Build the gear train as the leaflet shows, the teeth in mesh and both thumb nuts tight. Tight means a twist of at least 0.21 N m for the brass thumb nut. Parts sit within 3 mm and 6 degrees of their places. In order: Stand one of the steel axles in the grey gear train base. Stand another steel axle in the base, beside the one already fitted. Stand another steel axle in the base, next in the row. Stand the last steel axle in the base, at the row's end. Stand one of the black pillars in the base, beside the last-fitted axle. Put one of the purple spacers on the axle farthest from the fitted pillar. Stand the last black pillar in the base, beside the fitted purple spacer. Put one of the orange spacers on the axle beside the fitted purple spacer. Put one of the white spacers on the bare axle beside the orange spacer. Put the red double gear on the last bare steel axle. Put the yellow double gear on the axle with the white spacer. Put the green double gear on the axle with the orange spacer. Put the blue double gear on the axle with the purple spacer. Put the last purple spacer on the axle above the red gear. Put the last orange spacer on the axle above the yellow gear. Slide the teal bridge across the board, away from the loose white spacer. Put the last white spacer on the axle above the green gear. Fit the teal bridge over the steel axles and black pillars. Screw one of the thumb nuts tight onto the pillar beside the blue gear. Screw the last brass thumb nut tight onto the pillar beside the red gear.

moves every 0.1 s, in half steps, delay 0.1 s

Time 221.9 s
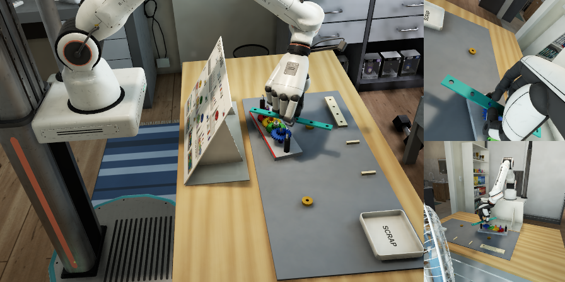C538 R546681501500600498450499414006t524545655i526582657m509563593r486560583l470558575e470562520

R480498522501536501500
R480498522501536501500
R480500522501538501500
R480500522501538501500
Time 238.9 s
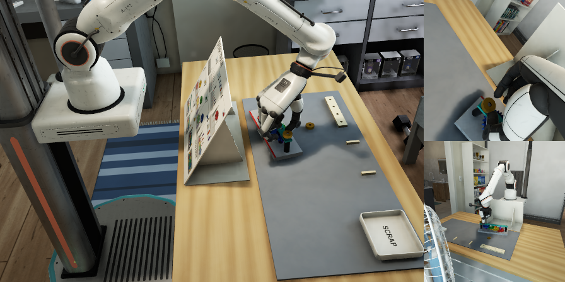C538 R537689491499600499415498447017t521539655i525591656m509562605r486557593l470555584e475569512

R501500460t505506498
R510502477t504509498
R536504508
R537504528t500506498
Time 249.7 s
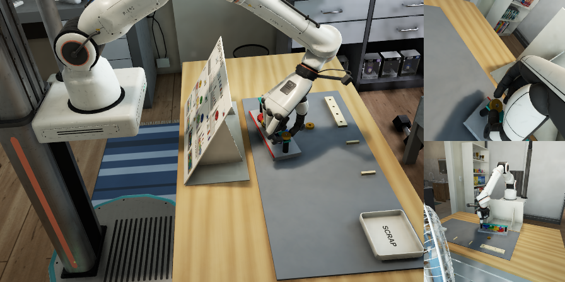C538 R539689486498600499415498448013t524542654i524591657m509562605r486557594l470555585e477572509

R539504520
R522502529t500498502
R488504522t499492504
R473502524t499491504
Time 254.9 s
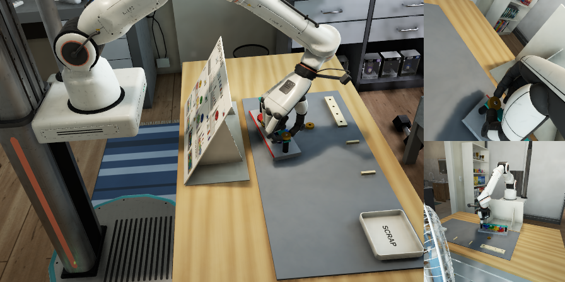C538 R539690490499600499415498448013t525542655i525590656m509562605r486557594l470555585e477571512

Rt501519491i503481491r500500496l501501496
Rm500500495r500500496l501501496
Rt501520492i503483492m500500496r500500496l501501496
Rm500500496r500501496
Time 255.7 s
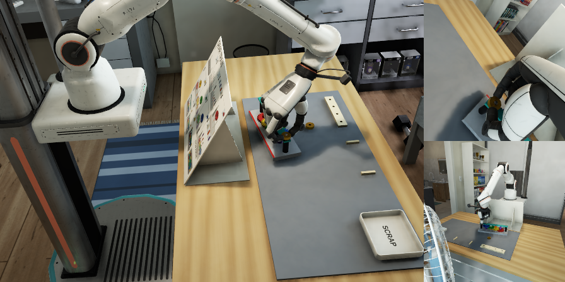C538 R539690490498600499414498448009t525544654i525587655m509562594r486558584l470558575e477572512

R496502499500510500500
R497502500500518500500m500501497r499502498l500501498
R497502500500522500500
R497502500500524500500
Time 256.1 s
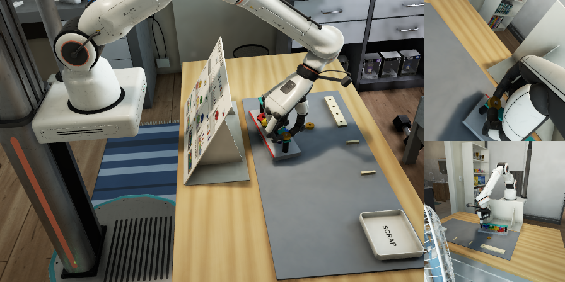C538 R539690490498600499410498456009t524545654i525587655m509563590r486560580l469559573e477573511

R497502500501524499500m500501500r500502499
R496502499501524499500
R497502500500524500500
R497502500500524500500
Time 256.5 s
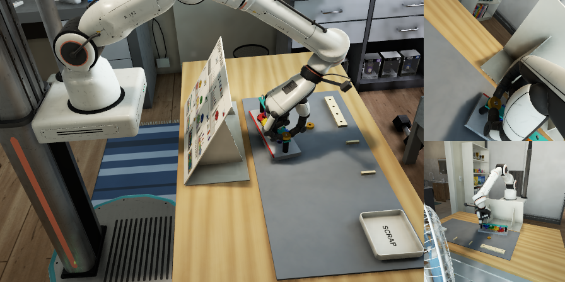C538 R539690490498600499404498472009t522545654i525586655m509564589r486561579l469559572e479576508

R496502502501524499500t506519492
R497502500501522499500
R497502500500524500500
R497502500500524500500
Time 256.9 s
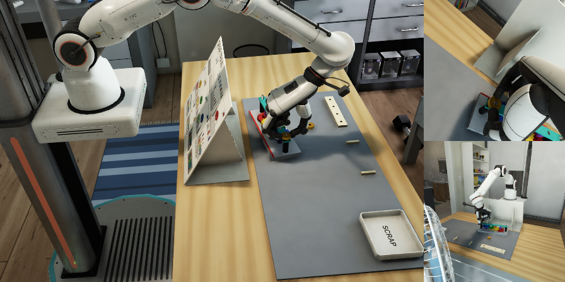C538 R539690490498600500401498489009t523545654i525586655m509564589r486561579l469559572e480578506

R497502500501524499500
R497502500501524499500
R497502500501524501500
R497502500501524501500
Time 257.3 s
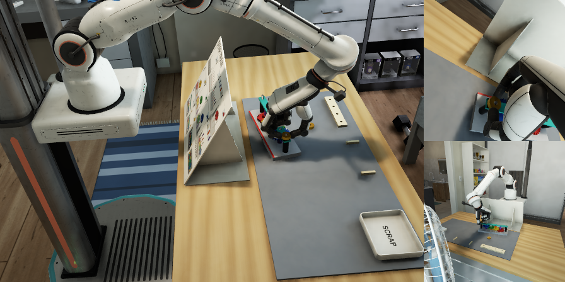C538 R539690490498600500400498506009t522545654i525586655m509564589r486561579l469559572e480580503

R497502500501524499500
R497502500501524499500
R497502500500526500500t507520491i503484493
R497502500500524500500
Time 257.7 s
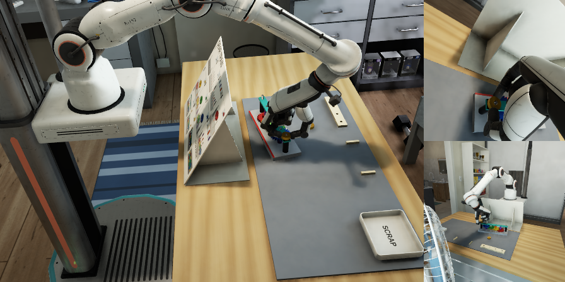C538 R539690490498600500403498523009t522545654i525586655m509564589r486561579l469559572e481581501

R497502500501518499500
R497502500501512499500
R496502499500510500500
R496502499500510500500
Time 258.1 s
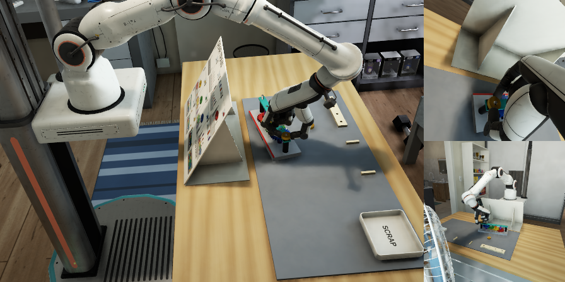C538 R539690491498600501406498534009t522545654i526586655m509564589r486561579l469559572e480582499

R496502499500510500500
R496502499501510499500
R497502500501510499500
R497502500500510500500
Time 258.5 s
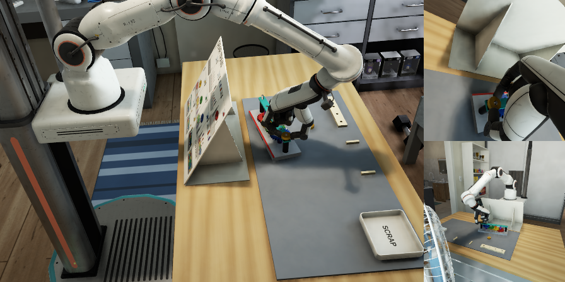C538 R539690491498600501408498540009t522545654i526586655m509564589r486561579l469559572e480581497

R497502500500510500500
R496502499500510500500t509520491i502485493
R496502499501510499500
R497502500500510497500
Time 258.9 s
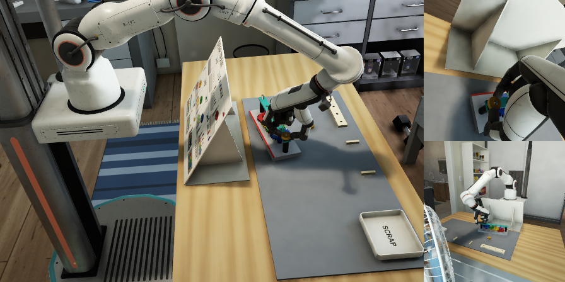C538 R539690491498600501411498546009t523545654i525586655m509564589r486561579l469559572e480581497

R496502499499510499500
R496502499500510500500
R496502499500510500500
R497500500500498500500
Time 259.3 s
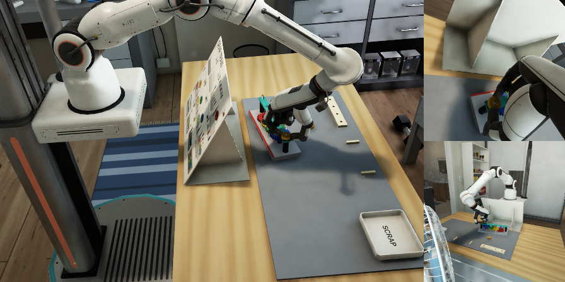C538 R539690490498600501413498550009t523545654i525586655m509564589r486561579l469559572e480581496

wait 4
Rt505514494i502490496
Rt501503499i500497499
Rt500499500i500501500
Rt500499500
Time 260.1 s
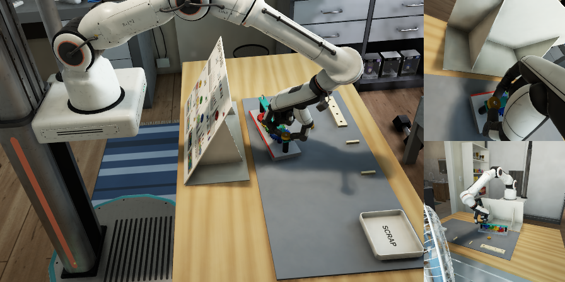C538 R539690491498600501412498548011t523543654i525586655m509564589r486561579l469559572e480581496

Rt501499500i500502500
Rt501498500i500502500
Rt501493502i499508500m500499504r500499502l500499502
Rt500491500i498509500m500498509r500500505l501496504
Rt500495500i499507501m500497511r500499506l501497507
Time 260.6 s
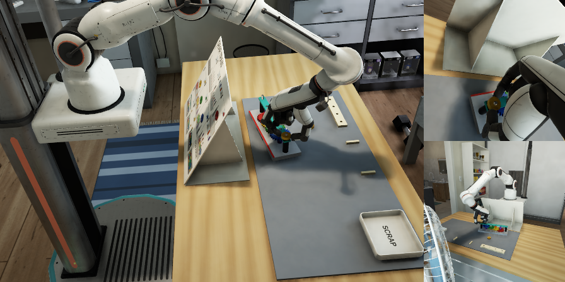C538 R539690491498600501413498549016t524539655i525591655m509564590r486561580l469559572e480581496

Rt500499499m499499510r500495507l501499505
Rm499500507r500496506l500500503
Rr500498506l500501504
Rm500501502r500501505l500501504
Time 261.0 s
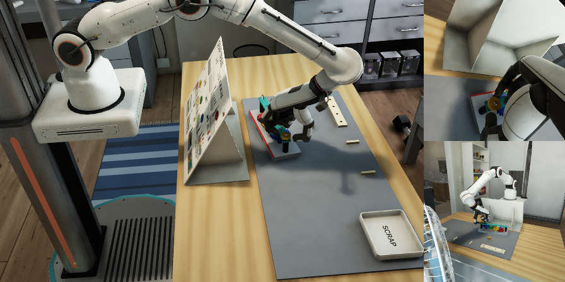C538 R539690491498600501413498549024t523535655i524598656m509561603r486557588l469556579e480581496

Rr500500503l501500502
Rr500500502l501500502
R499496501
R500478503500498500500l500499502
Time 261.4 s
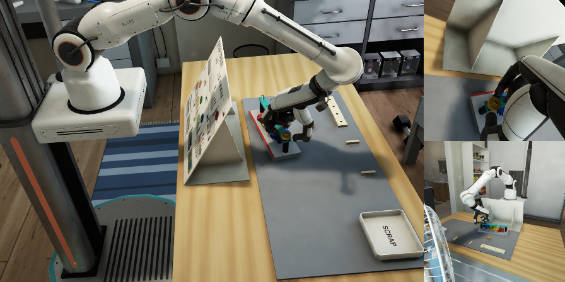C538 R539690491498600501413498549024t524535655i524598656m509562605r486557593l470556583e480581496

R503468506500492500500
R509478514499480499500
R514496521500470500500
R517506526500466500500
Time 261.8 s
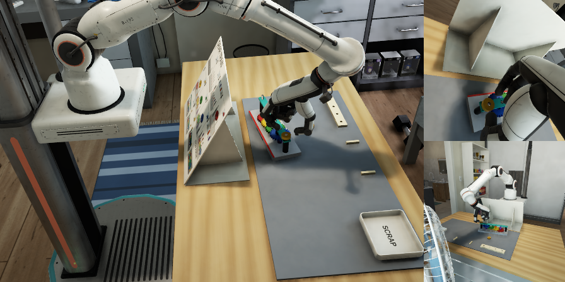C538 R540685492499600501409499542024t524535655i524598656m509562605r486557594l469555585e479579498

R517506526499464501500
R517508526499464501500
R519508526499464499500
R518508525499464499500
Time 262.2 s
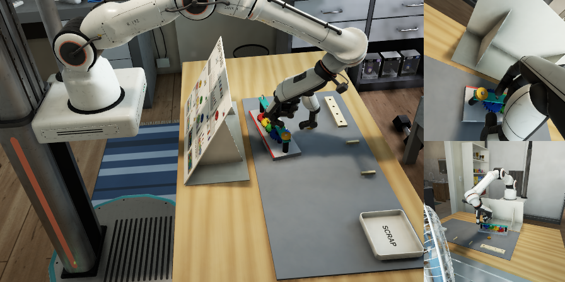C538 R545686498498600501401498516024t524535655i524598656m509562605r486557594l469555585e482585505

R518506528499462499500
R515506528500464500500
R517506526500464500500
R518508525499464499500
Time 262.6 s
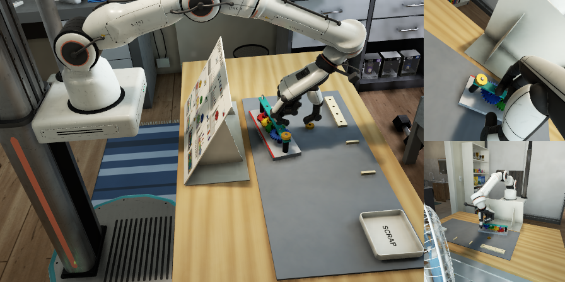C538 R549687504498600500401498489024t524535655i524598656m509562605r486557594l469555585e484589512

R518510525499464499500
R519508523499464499500
R519508526499464499500
R518508525499464499500
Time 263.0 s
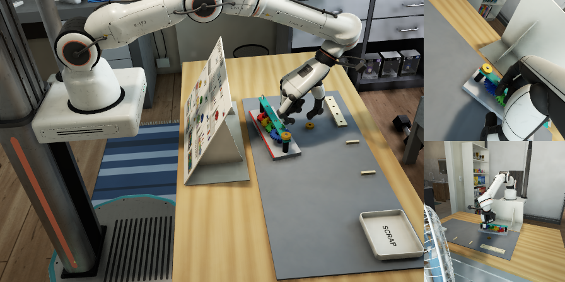C538 R554689510498600499409498459024t524535655i524598656m509562605r486557594l469555585e484593520

R518506525500464500500
R518504525500464500500
R518504525499464499500
R518504525500464497500
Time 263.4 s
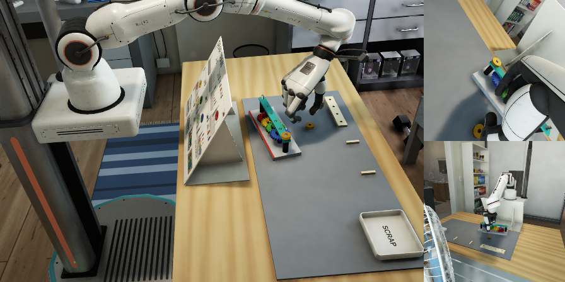C538 R559690516498600499423498436024t524535655i524598656m509562605r486557594l469555585e484593526

R519506523501464499500
R518506522500466500500
R513512518499472499500
R508522512500482497500
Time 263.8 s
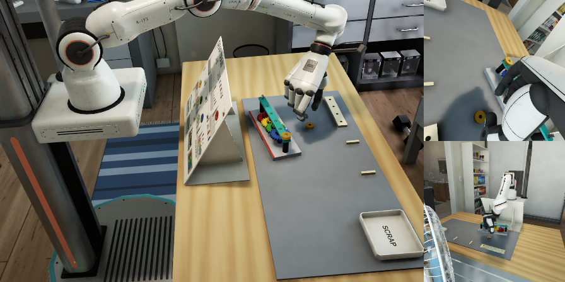C538 R563691520498600499441498419024t524535655i524598656m509562605r486557594l469555585e483593529

R503528506501490499500
R500520500
hold
R499498499
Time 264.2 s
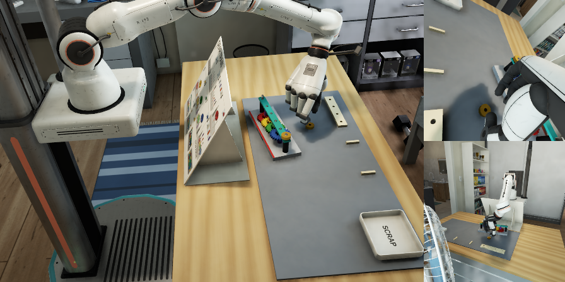C538 R564696522498600498449498414024t524535655i524598656m509562605r486557594l469555585e483594531

hold
R499504499
R497516500
R496530502
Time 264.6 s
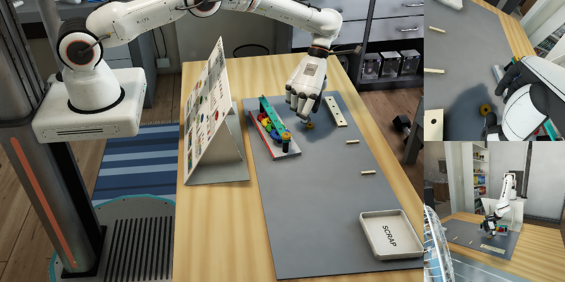C538 R564696522499600499449498414024t524535655i524598656m509562605r486557594l469555585e483594531

R496542502499498499500
R496544502
R497536500
R499524499t500505500i500496500
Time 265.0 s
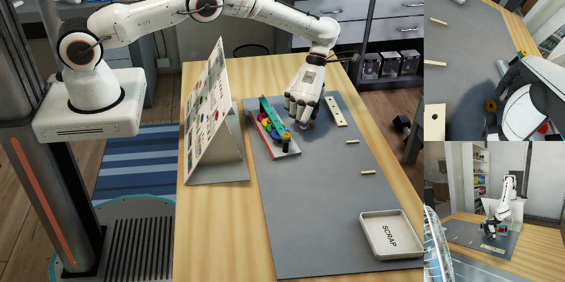C538 R563704523499600498449498414024t524535655i524598656m509562605r486557594l469555585e484599532

R499512499t501506500i501495500
R497506497
Ri500495500
Rt500501500i500495500
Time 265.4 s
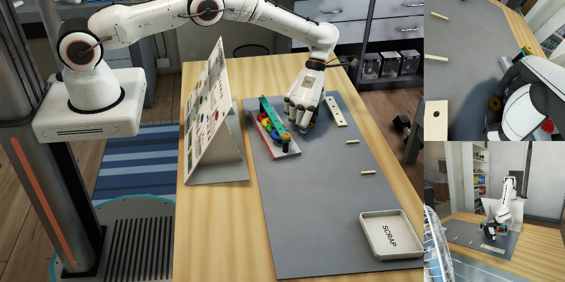C538 R563707523499600498449498414017t524540655i525594656m509562605r486557594l469555585e484600532

R499502499t500501500i500495500
Rt500503500i501495500
Rt500504500i501495500
Rt500500499i500499499
Rt500503498i500497498m500500498r500501497l501500498
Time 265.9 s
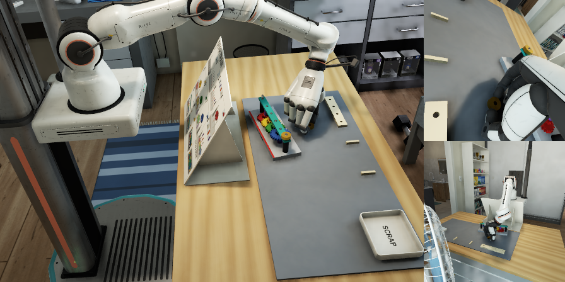C538 R563707523499600498449498414013t524542655i525589657m509562605r486557594l469555585e484600532

Rt501505497i501495497m500500495r500500496l501501496
Rr500500496
Rt501506498i501494498m500500495r500500496l501501496
R499496499m500500496r500500496l501501497
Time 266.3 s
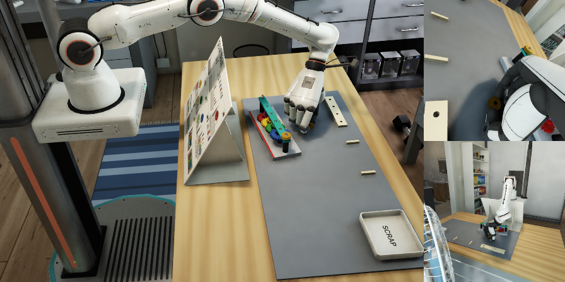C538 R563707523499600498449498414012t525542654i525588656m509562600r486557590l470556581e484600532

R497478500m500500496r500500496l501501497
R489458506500504500500m500500496r499501496l500501497
R463446523501514499500i501494498m500500496r499501496l500501497
R435448538500524500500m500500496r500501496l500501497
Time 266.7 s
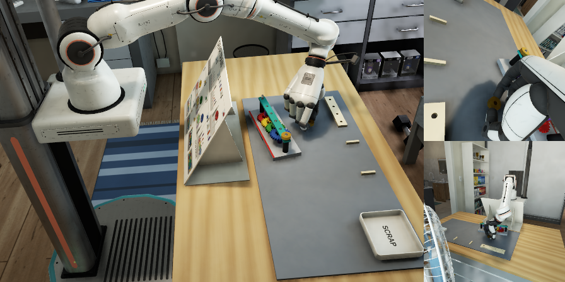C538 R563702523500600498448498414011t525543654i525588656m509562596r486557585l470557577e483596532

R418450547499530501500m500500496r500501496l500501497
R413454550500534503500
R410452553500534503500m500502498r499502498l500501498
R413450550500532503500
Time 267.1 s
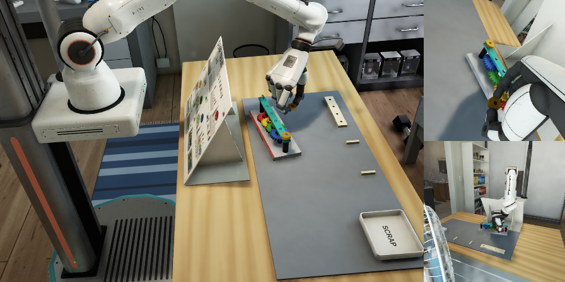C538 R547691533500600498432499427011t525543654i525588656m509562591r486559581l469559573e477579535

R418454547500532503500
R428468540502528504500m500500499r500502499
R450496528502520504500
R472516512500512503500
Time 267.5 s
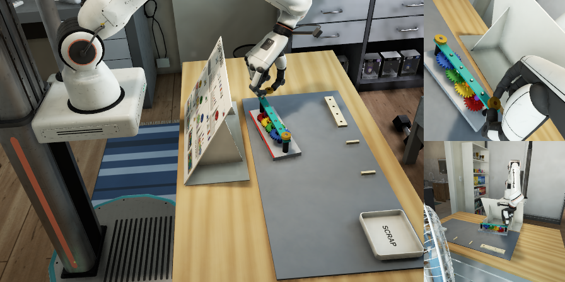C538 R530682543501600498417499444012t525543654i525588656m509564589r486560580l469560572e469566537

R489516503
hold
hold
R497502497501500501500
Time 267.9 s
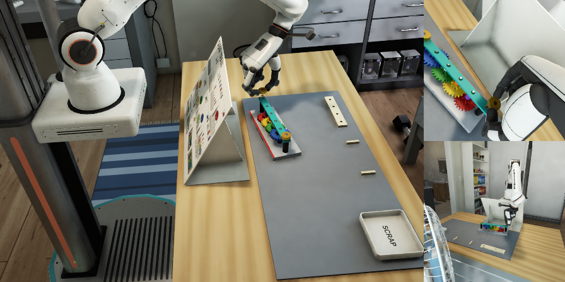C538 R527684546499600498414498449012t525543654i525588656m509564589r486561579l469560572e469566537

hold
R498504496500500506500
R500504494500500508500
R500508494
